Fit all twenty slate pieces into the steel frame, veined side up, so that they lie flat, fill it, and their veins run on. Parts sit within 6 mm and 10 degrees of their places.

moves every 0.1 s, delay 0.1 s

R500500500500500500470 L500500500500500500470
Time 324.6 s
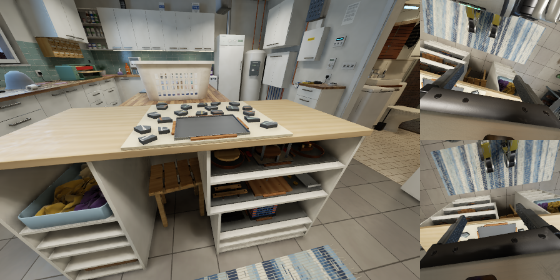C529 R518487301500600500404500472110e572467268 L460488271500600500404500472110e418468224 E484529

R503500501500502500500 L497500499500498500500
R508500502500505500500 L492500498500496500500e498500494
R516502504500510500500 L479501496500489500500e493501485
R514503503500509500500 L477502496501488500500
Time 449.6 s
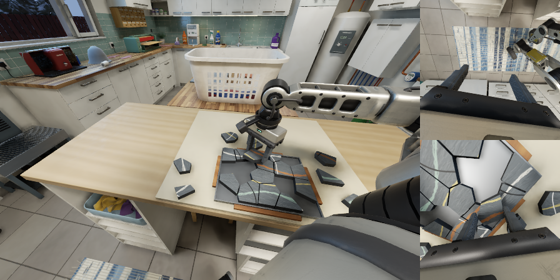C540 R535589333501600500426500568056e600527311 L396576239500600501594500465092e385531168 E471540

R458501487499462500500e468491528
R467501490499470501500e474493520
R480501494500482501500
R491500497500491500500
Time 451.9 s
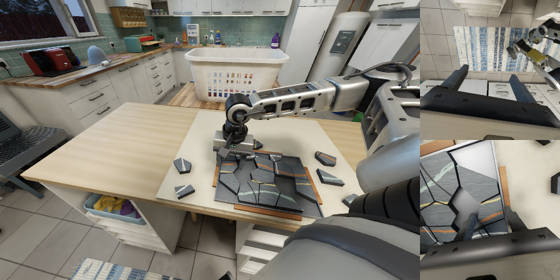C540 R517594328500600501402499519063e587525321 L396575239500600501594500465092e385531168 E471540

hold
R500492500
R500485500500500500508
R502483500500501500500
R507486500500504500500
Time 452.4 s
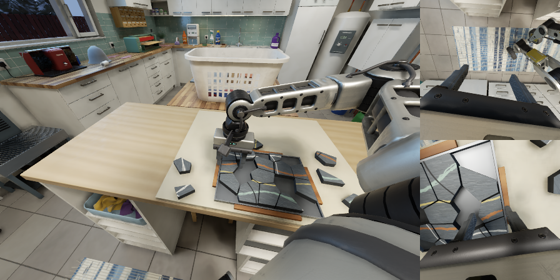C540 R517590328499600501402499519071e588524320 L396575239500600501594500465092e385531168 E471540

R522491502500514500500
R538495504500524500500
R553498506499534500500
R562499506499540500500
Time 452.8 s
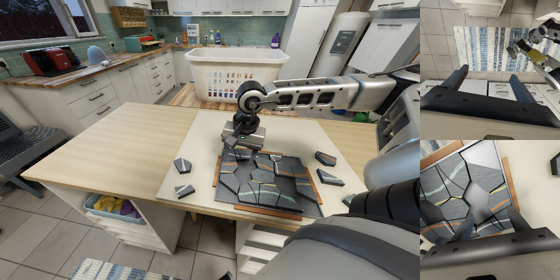C540 R528587329499600501410499543071e601527310 L396575239500600501594500465092e385531168 E471540

R566500506500542500500
R567500506500542499500
R567500507500542499500e524520449
R567501507500543499500e517519454
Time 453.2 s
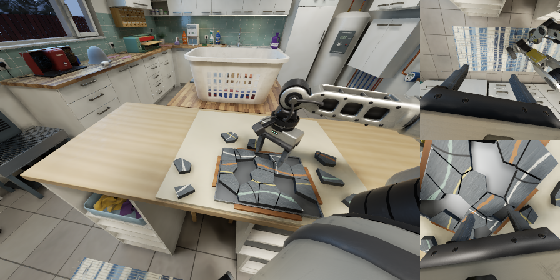C540 R556586332499600500451499587071e616536287 L396575239500600501594500465092e385531168 E471540

R567502507500543499500e512515459
R567502507500543499500e508511465
R565503507500542500500e504510473
R563505507500540499500e502509480
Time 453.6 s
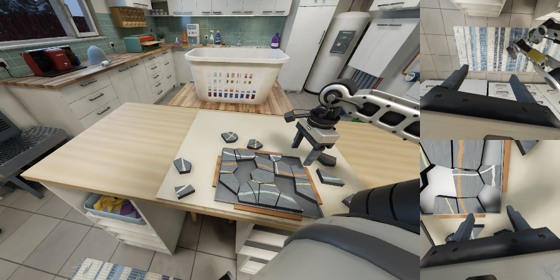C540 R581587335499600500505500600071e620540274 L396575239500600501594500465092e385531168 E471540

R553506506500533499500
R541505505500526499500
R526504503500516499500
R513502502500508499500
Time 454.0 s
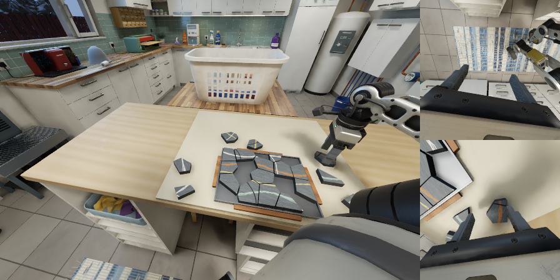C540 R603589337500600500552500585071e621543268 L396576239500600501594500465092e385531168 E471540

R505501501
hold
R500500500500500500500
hold
hold
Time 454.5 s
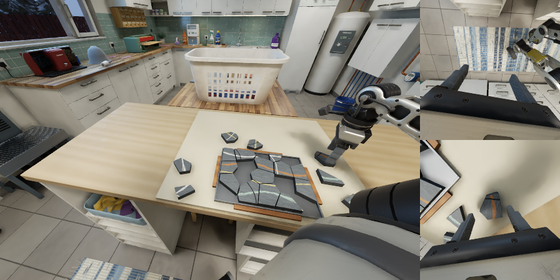C540 R607590337500600500558500581071e621543267 L396576239500600501594500465092e385531168 E471540

R500505501
R500509501
R500511501
R500510500500500500494
